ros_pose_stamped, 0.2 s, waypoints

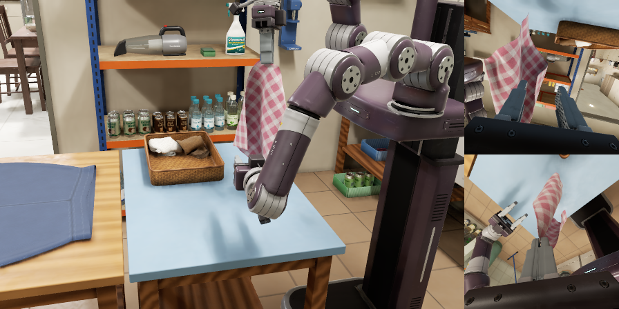R 394 31 1186, 0 26 -97, -57 -80 -21, 2. L 463 143 961, -13 -99 -9, 99 -13 0, 47. Base. Camera 756 1064 1398, -24 -89 -40, -97 25 3
right_pose: {position: {x: 0.3936, y: 0.0310, z: 1.1860}, orientation: {x: -0.947, y: 0.294, z: 0.037, w: 0.124}}
right_gripper: {position: 0.0021}
left_pose: {position: {x: 0.4630, y: 0.1434, z: 0.9607}, orientation: {x: 0.556, y: 0.486, z: -0.507, w: 0.445}}
left_gripper: {position: 0.0467}
base: {forward: 0.0000, left: 0.0000, turn_left: 0.000}

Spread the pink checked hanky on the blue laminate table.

right_pose: {position: {x: 0.3936, y: 0.0310, z: 1.1861}, orientation: {x: -0.946, y: 0.295, z: 0.040, w: 0.126}}
right_gripper: {position: 0.0029}
left_pose: {position: {x: 0.4634, y: 0.1431, z: 0.9599}, orientation: {x: 0.556, y: 0.486, z: -0.507, w: 0.445}}
base: {forward: 0.0004, left: 0.0008, turn_left: 0.000}
